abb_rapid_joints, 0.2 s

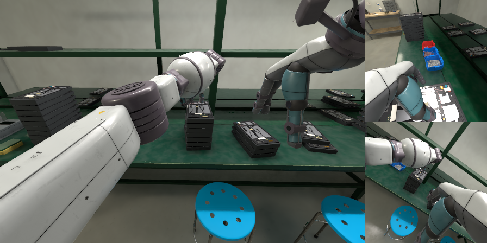R joints 118 52 -40 134 78 -115 67, 569 -196 355, 0 0 -100, 100 0 0, 119, tips 21 -13 152, 30 130 154, 6 130 155. L joints 130 -9 -77 26 50 -99 136, 1045 -35 215, 41 -18 -89, 11 -96 25, 53, tips 21 -8 153, 21 -108 155, 9 -54 93. Torso joints 281. Camera 270 3 508, 88 2 -47, 2 -100 0
T_ROB_R: MoveAbsJ [117.8,52.4,-40.4,134.1,77.6,-115.1,67.2], vmax, fine, tool0;
T_ROB_R: g_MoveTo 119.0;
T_ROB_R: Set_thumb [21.3,-13.5,151.9];
T_ROB_R: Set_index [30.0,129.6,153.6];
T_ROB_R: Set_middle [5.7,130.2,154.5];
T_ROB_L: MoveAbsJ [129.7,-8.6,-77.0,26.1,49.6,-99.2,136.3], vmax, fine, tool0;
T_ROB_L: g_MoveTo 53.4;
T_ROB_L: Set_thumb [21.3,-7.5,153.4];
T_ROB_L: Set_index [21.4,-108.5,154.7];
T_ROB_L: Set_middle [8.7,-54.2,92.6];
Set_torso [280.7];

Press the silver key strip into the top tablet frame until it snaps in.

T_ROB_R: MoveAbsJ [118.0,52.2,-40.4,133.9,77.6,-115.3,67.2], vmax, fine, tool0;
T_ROB_L: MoveAbsJ [129.2,-6.4,-78.3,31.6,49.8,-99.3,140.5], vmax, fine, tool0;
T_ROB_L: g_MoveTo 53.6;
T_ROB_L: Set_thumb [21.2,-7.5,153.5];
T_ROB_L: Set_index [21.5,-107.8,154.9];
T_ROB_L: Set_middle [8.7,-54.7,92.4];
Set_torso [279.3];
